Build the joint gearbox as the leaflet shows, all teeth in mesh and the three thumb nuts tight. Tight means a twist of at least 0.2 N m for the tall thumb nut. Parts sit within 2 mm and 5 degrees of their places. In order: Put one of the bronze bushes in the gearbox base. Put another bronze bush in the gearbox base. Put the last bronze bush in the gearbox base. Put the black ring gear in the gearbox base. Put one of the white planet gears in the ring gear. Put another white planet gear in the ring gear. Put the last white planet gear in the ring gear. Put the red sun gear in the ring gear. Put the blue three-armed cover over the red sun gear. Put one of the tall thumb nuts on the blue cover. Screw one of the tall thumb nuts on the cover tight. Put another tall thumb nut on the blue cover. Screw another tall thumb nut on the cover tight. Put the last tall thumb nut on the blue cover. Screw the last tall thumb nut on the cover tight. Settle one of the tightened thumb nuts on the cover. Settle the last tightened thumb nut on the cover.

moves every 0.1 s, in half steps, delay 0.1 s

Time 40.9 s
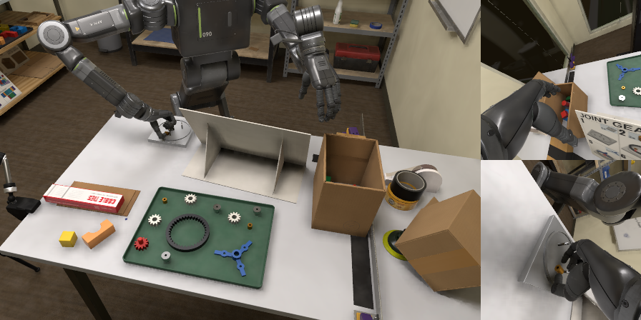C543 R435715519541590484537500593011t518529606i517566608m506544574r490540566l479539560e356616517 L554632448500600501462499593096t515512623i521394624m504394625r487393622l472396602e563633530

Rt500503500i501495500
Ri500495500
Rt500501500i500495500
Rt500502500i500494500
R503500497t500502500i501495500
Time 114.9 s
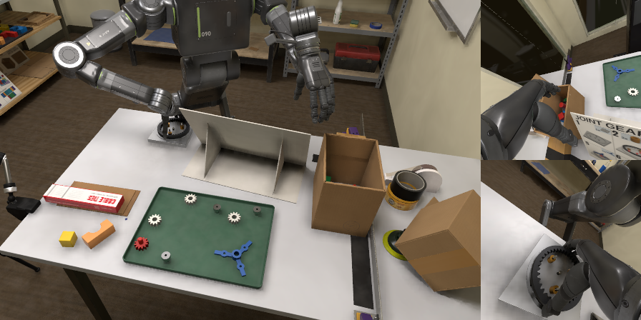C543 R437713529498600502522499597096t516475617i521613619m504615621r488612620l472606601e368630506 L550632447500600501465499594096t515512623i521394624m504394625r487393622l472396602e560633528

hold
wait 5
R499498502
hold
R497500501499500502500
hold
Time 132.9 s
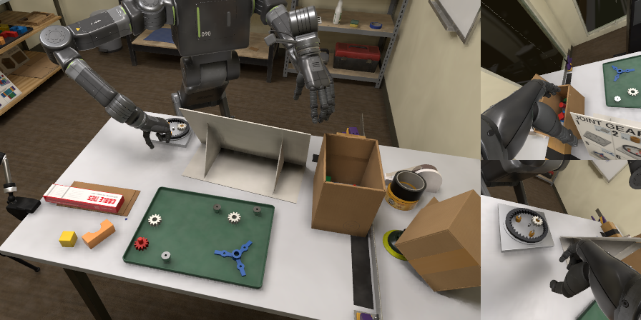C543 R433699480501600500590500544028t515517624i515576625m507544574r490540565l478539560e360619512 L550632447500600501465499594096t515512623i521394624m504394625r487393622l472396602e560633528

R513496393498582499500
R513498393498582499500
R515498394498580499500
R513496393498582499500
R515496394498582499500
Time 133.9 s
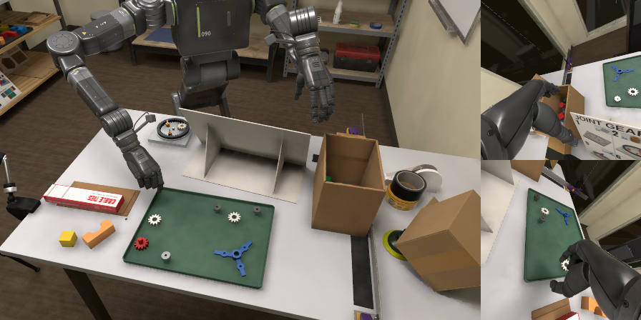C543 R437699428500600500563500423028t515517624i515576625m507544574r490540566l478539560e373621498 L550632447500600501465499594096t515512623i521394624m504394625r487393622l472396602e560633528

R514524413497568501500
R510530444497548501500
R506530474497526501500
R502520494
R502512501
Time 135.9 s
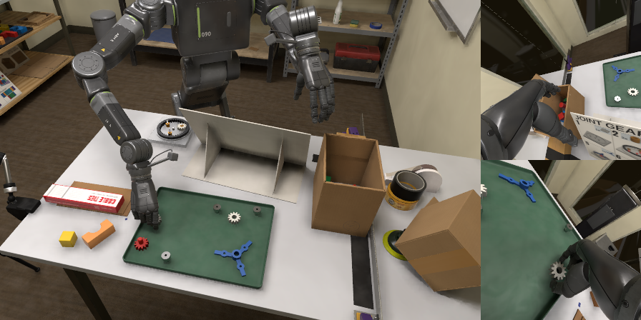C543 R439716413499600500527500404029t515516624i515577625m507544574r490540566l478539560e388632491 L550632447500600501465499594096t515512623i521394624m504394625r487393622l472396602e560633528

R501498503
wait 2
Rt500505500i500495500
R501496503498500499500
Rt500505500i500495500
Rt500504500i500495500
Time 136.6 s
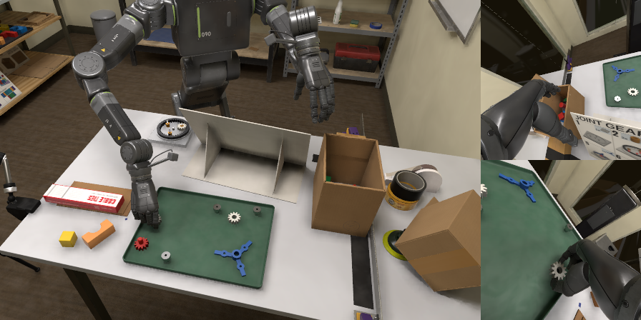C543 R439716413500600499527500404022t515521624i515573625m507544574r490540566l478539560e388632491 L550632447500600501465499594096t515512623i521394624m504394625r487393622l472396602e560633528

R499496502t500504500
Rt500501500i500499500
Rt500505499i500495499m500500499r500500499l500500499
Rt501509498i501490498m500500497r500500497l501500497
Rt500510498i501489498
Rt500511498i501488498m500500497r500500497l501501497
Rt500511498m500500497r500500497
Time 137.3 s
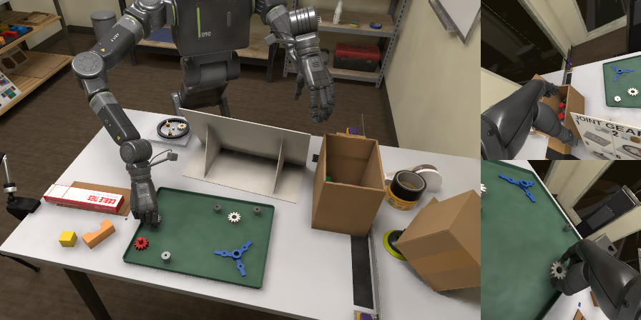C543 R439716413500600499527499404018t515523624i515569625m507544571r490540563l479539557e388632491 L550632447500600501465499594096t515512623i521394624m504394625r487393622l472396602e560633528

R501486503t501511498m500500497l500500498
R501466503500498500500m500500497r500500497l500500498
R500438511500492500500
R498416525500484500500m500500497r500501497l500501498
R497414555500468500500
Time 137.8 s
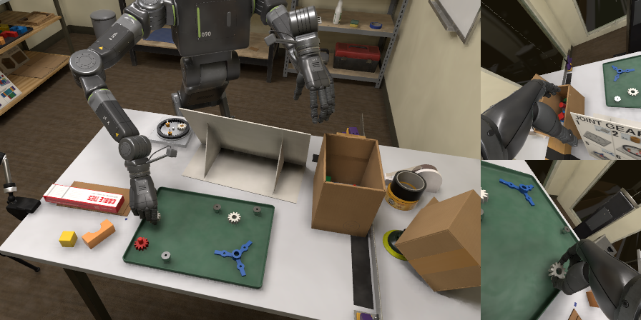C543 R439709414500600499530499404015t515526624i515567625m507544567r490540559l479540554e383627493 L550632447500600501465499594096t515512623i521394624m504394625r487393622l472396602e560633528

R494438595500450500500m500500497r500501498l500501498e425452543
R492466628502436501500
R491486645502430501500
R494494649503428499500m500501499r500501499l500501499
R493498650503426499500
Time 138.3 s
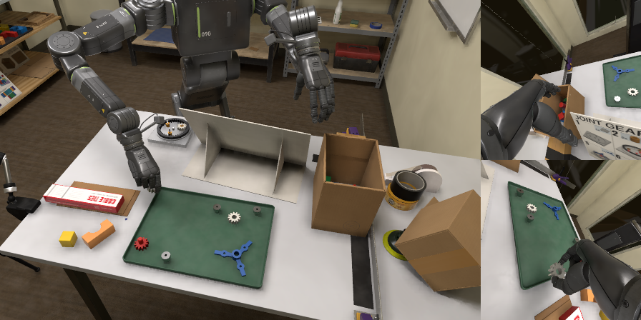C543 R437698438499600499568499426015t515526624i515567625m507544563r490541557l478541551e365619506 L550632447500600501465499594096t515512623i521394624m504394625r487393622l472396602e560633528

R491498645501426498500
R489500644500428500500r499501500
R490500647502428501500
R491498650502426501500
R492498648503426499500
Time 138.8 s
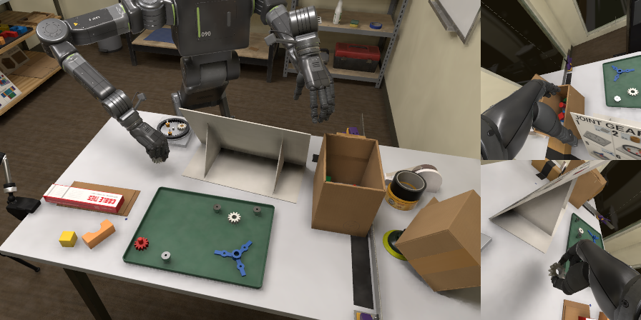C543 R435698472500600498597500476015t515526624i515567625m507545563r490542556l478542551e355615519 L550632447500600501465499594096t515512623i521394624m504394625r487393622l472396602e560633528

R492500648503426499500
R493500646503426499500
R493500646502426501500
R493502646502428501500
R490504647502428501500
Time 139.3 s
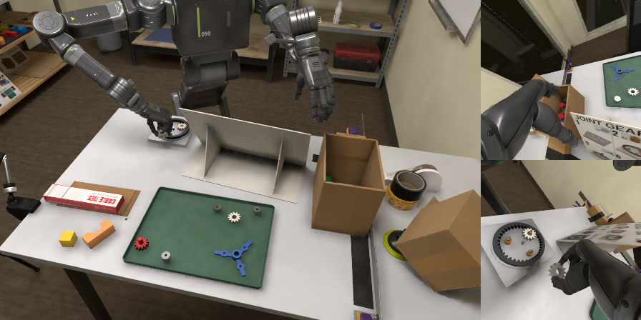C543 R433698506501600499594500535015t515526624i515567625m507545563r490543556l478542551e351613526 L550632447500600501465499594096t515512623i521394624m504394625r487393622l472396602e560633528

R491508634502434501500
R492516615502442501500
R494524584502456501500
R498526549502474501500
R501522520
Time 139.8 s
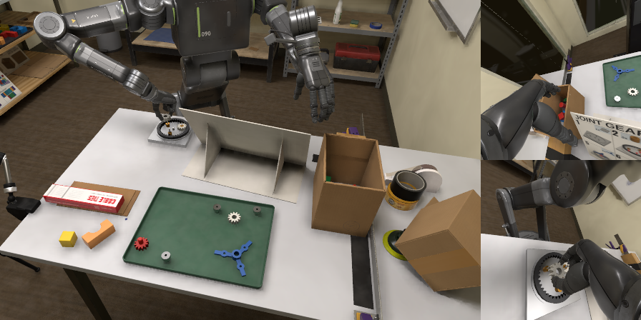C543 R432702533501600499568500574015t515526624i515567625m507545563r490543556l478542551e352615525 L550632447500600501465499594096t515512623i521394624m504394625r487393622l472396602e560633528

R502514505
R501508503
R502502501500500500500
hold
hold
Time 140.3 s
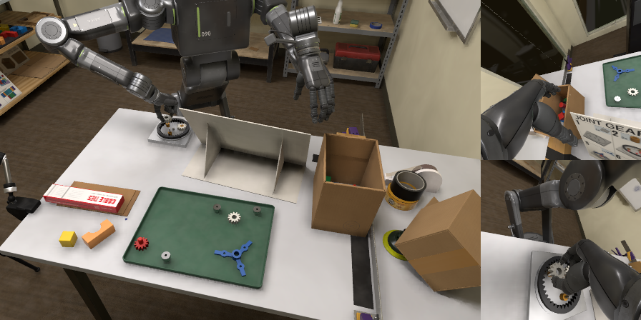C543 R432705534501600500566500575015t515526624i515567625m507545563r490543556l478542551e353617523 L550632447500600501465499594096t515512623i521394624m504394625r487393622l472396602e560633528

hold
R501500503500498500500
R502504505
R502512505
R503516503
R502514501
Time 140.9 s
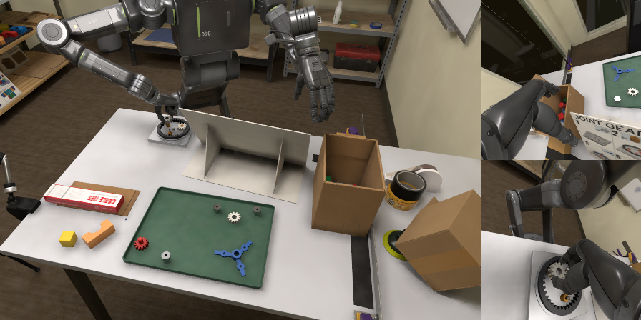C543 R432707534501600500565499576015t515526624i515567625m507545563r490543556l478542551e353618522 L550632447500600501465499594096t515512623i521394624m504394625r487393622l472396602e560633528

R500508500
hold
R501500503
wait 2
R501500503499498502500
R501504503
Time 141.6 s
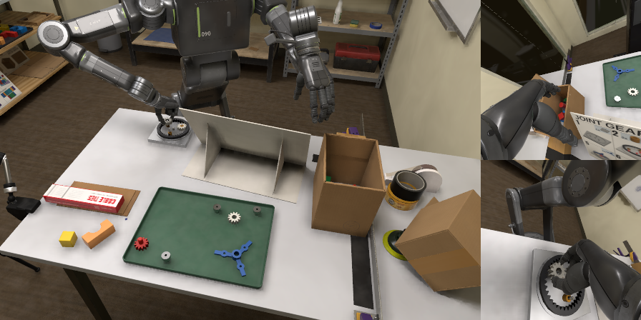C543 R432708534501600500565500576015t515526624i515567625m507545563r490543556l478542551e354619522 L550632447500600501465499594096t515512623i521394624m504394625r487393622l472396602e560633528

R504506501
R504506501
hold
R501502503
R501500503
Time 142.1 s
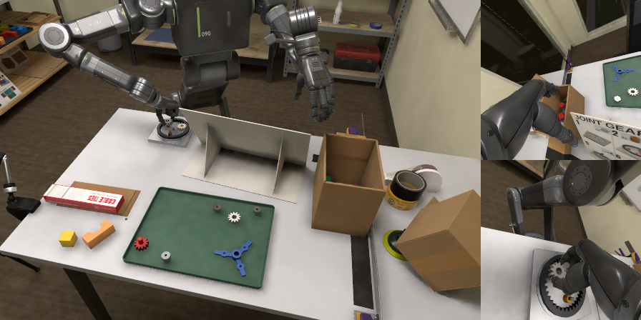C543 R432709534500600500564500576015t515526624i515566625m507545563r490543556l478542551e354620521 L550632447500600501465499594096t515512623i521394624m504394625r487393622l472396602e560633528

R499500502
R498500499
R501500498
hold
R504500501
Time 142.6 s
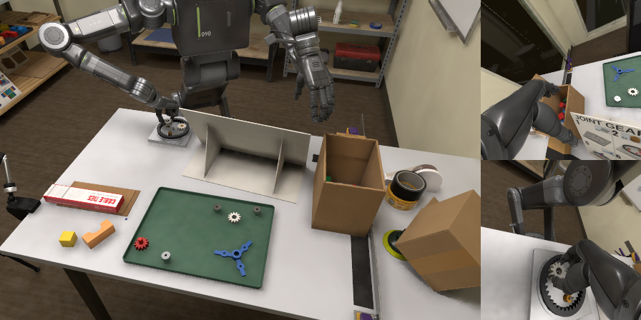C543 R432709534500600500564500576015t515526624i515566625m507545563r490543556l478542551e354620521 L550632447500600501465499594096t515512623i521394624m504394625r487393622l472396602e560633528

hold
R501500503
R499500502
hold
hold
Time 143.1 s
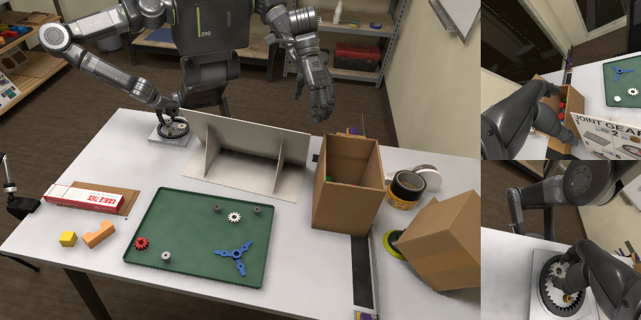C543 R432709534500600500564500576015t515526624i515566625m507545563r490543556l478542551e354620521 L550632447500600501465499594096t515512623i521394624m504394625r487393622l472396602e560633528

hold
R499500502
R497500501
hold
R497500501
R497500501501498498500
hold
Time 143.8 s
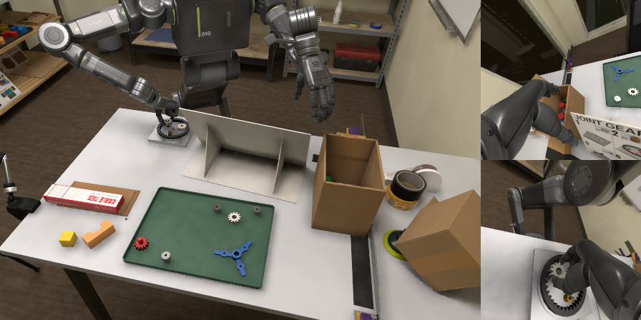C543 R432709534500600500564500576015t515526624i515567625m507545563r490543556l478542551e354619521 L550632447500600501465499594096t515512623i521394624m504394625r487393622l472396602e560633528

R501500503500500500500
hold
hold
R502500501
hold
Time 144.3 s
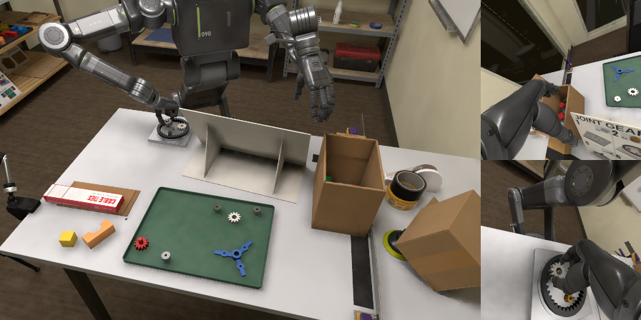C543 R432709534501600500564500577015t515526624i515567625m507545563r490543556l478542551e354620521 L550632447500600501465499594096t515512623i521394624m504394625r487393622l472396602e560633528

hold
hold
hold
R501502503
R501506503
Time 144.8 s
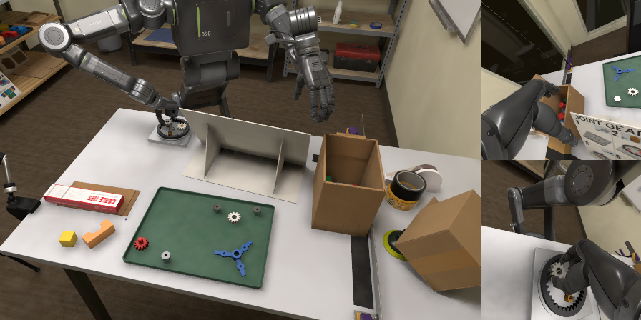C543 R432710534500600500564500577015t515526624i515567625m507545563r490543556l478542551e354620521 L550632447500600501465499594096t515512623i521394624m504394625r487393622l472396602e560633528

R501508503
R502508501
R502508501
R502508501
hold
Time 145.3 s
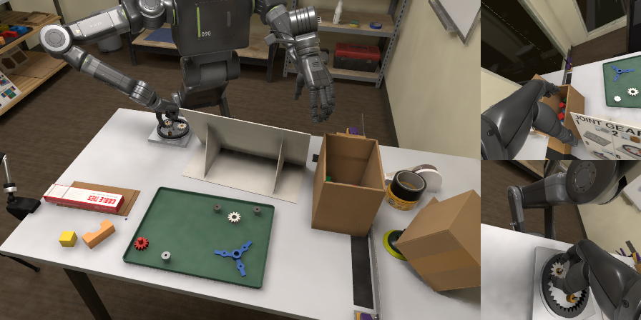C543 R432712534500600500564500577015t515526624i515567625m507545563r490543556l478542551e355621520 L550632447500600501465499594096t515512623i521394624m504394625r487393622l472396602e560633528

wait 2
R501498503t501504499i501496499
R501496503t500499500i500499500
R501494503i500501500
R501492503t500499500i500502500
R501478503t500499500i500502500
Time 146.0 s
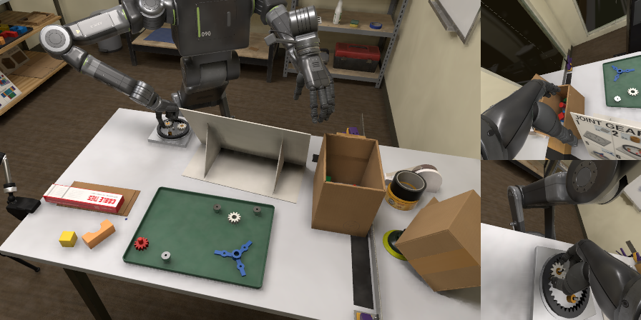C543 R432712534501600500564500577017t515524624i515568625m507545563r490543556l478542551e355621520 L550632447500600501465499594096t515512623i521394624m504394625r487393622l472396602e560633528

R500462500500502500500t500498500i500503500
R502438484500508500500t500492500i500509500m500499504r500499502l500499503
R507426462500516500500m500499506r500498506
R512438423500526500500t500496500i500504500m499500506l501498506
R514466389500536500500m499500506l500499503
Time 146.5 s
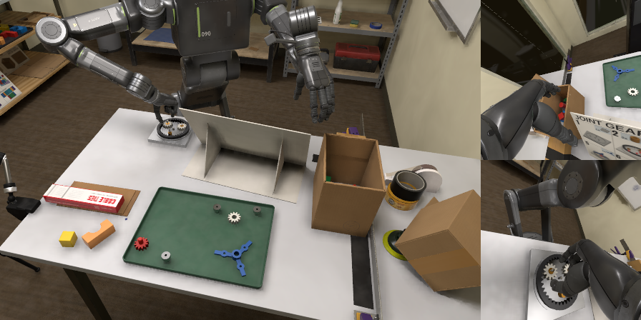C543 R432700529501600500569500572029t515517624i515577625m507544567r490541560l478541554e352615525 L550632447500600501465499594096t515512623i521394624m504394625r487393622l472396602e560633528

R516488369500542500500m500500505r500500502l500500503
R519494363500544500500m500500504r500500502l500500502
R519494363500544500500
R518494365497544501500m500500501r500500502
R517492367497544501500r500500502l501500501
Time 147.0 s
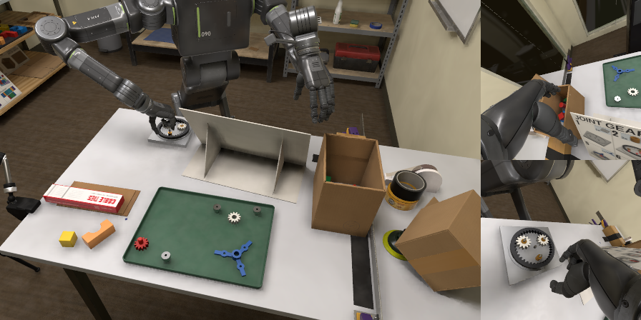C543 R436697498501600500589499545029t515517624i515577625m506544574r490540564l478540558e355617518 L550632447500600501465499594096t515512623i521394624m504394625r487393622l472396602e560633528

R517492367497544501500e529510460
R515490366498544499500e532508457
R515492366498544499500l500499501
R516494369498542499500
R519494367497542501500
